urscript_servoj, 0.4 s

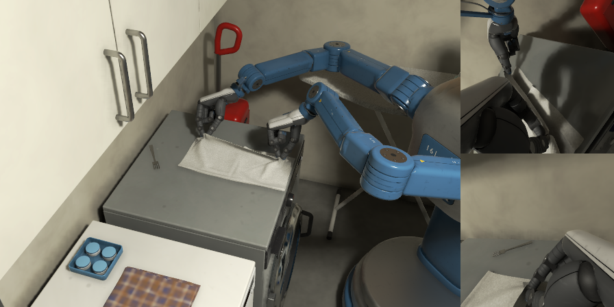R joints -39 77 43 108 67 -41 76, 695 -641 896, 50 50 -71, 71 -71 0, 0, tips 23 56 175, 26 75 176, 9 64 89, -14 61 80, -31 60 72. L joints 102 -17 -93 92 64 -76 51, 506 -403 895, 23 22 -95, -53 84 7, 0, tips 22 -56 176, 24 -75 177, 10 -64 89, -15 -61 80, -31 -59 72. Torso joints 204. Camera 1300 740 2044, -35 -68 -64, -89 46 0
servoj([-0.6888, 1.3523, 0.7462, 1.8842, 1.1739, -0.7201, 1.3233]) # right
rq_move(255) # right
set_thumb([0.023, 0.056, 0.175]) # right
set_index([0.026, 0.075, 0.176]) # right
set_middle([0.009, 0.064, 0.089]) # right
set_ring([-0.014, 0.061, 0.080]) # right
set_little([-0.031, 0.060, 0.072]) # right
servoj([1.7757, -0.2984, -1.6202, 1.6080, 1.1102, -1.3197, 0.8889]) # left
rq_move(255) # left
set_thumb([0.022, -0.056, 0.176]) # left
set_index([0.024, -0.075, 0.177]) # left
set_middle([0.010, -0.064, 0.089]) # left
set_ring([-0.015, -0.061, 0.080]) # left
set_little([-0.031, -0.059, 0.072]) # left
set_torso([0.204])

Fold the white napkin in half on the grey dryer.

servoj([-0.6888, 1.3524, 0.7462, 1.8838, 1.1727, -0.7201, 1.3248]) # right
set_thumb([0.024, 0.078, 0.167]) # right
set_index([0.028, 0.055, 0.167]) # right
set_middle([0.009, 0.064, 0.090]) # right
set_ring([-0.014, 0.060, 0.080]) # right
set_little([-0.031, 0.059, 0.073]) # right
servoj([1.7758, -0.2985, -1.6200, 1.6081, 1.1114, -1.3204, 0.8885]) # left
set_thumb([0.024, -0.080, 0.166]) # left
set_index([0.027, -0.052, 0.167]) # left
set_ring([-0.015, -0.061, 0.079]) # left
set_little([-0.030, -0.059, 0.073]) # left
